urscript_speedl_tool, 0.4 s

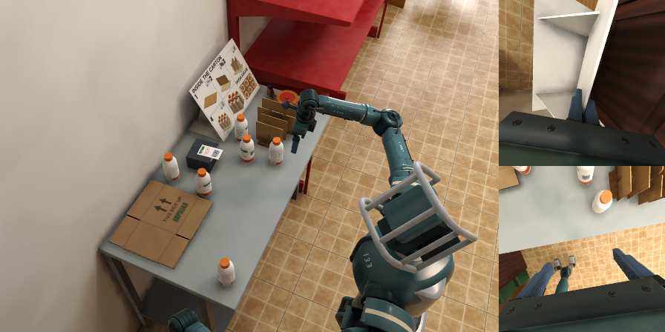R 175 1269 1153, -8 100 4, 39 0 92, 110. L -223 1356 324, -18 87 -46, -31 -49 -81, 3. Base. Camera 2432, -1 78 63, 100 1 0

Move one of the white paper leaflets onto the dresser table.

speedl(in_tool([0.000, 0.000, 0.000, 0.00, 0.00, 0.00]), a=5) # right
rq_move(0) # right
speedl(in_tool([-0.018, 0.071, 0.100, -0.01, -0.08, 0.13]), a=5) # left
rq_move(255) # left
set_base([0.000, 0.000, 0.000])
